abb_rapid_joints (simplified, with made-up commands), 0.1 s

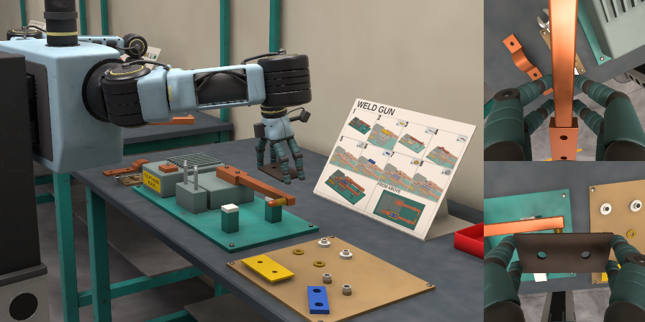R joints 100 44 -104 104 -92 79 -18, 499 -167 159, 14 -3 -99, -20 -98 0, 111, tips 19 -65 131, 19 63 131, -19 63 131, -19 -65 131. L joints 106 75 -107 93 -86 88 -109, 469 437 175, 0 0 -100, -59 -81 0, 17, tips 19 16 130, 19 -18 131, -19 -18 131, -19 16 131. Torso joints 762. Base. Camera -524 -1290 611, 60 75 -27, 78 -63 1
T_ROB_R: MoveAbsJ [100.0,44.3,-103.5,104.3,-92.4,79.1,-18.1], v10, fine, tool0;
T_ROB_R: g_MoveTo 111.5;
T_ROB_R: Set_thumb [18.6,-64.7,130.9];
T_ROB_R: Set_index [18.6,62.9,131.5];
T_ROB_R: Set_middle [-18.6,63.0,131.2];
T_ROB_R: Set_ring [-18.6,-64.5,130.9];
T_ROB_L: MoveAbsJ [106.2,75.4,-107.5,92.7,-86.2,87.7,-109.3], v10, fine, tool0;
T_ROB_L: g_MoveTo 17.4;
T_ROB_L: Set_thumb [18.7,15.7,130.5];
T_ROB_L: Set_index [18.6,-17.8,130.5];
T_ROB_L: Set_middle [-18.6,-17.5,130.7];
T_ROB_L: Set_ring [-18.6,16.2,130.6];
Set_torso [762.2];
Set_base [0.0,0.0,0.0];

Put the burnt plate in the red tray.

T_ROB_R: MoveAbsJ [100.3,55.2,-104.6,104.0,-95.5,77.6,-27.3], v500, fine, tool0;
T_ROB_R: g_MoveTo 97.0;
T_ROB_R: Set_thumb [18.6,-52.1,134.5];
T_ROB_R: Set_index [18.6,38.3,135.4];
T_ROB_R: Set_middle [-18.6,38.3,135.3];
T_ROB_R: Set_ring [-18.6,-39.5,135.7];
T_ROB_L: MoveAbsJ [106.7,75.6,-107.1,93.2,-86.3,88.5,-109.1], v30, fine, tool0;
T_ROB_L: g_MoveTo 2.5;
T_ROB_L: Set_thumb [18.6,-6.8,119.9];
T_ROB_L: Set_index [18.6,13.9,112.6];
T_ROB_L: Set_middle [-18.6,14.6,112.7];
T_ROB_L: Set_ring [-18.6,-15.6,112.8];
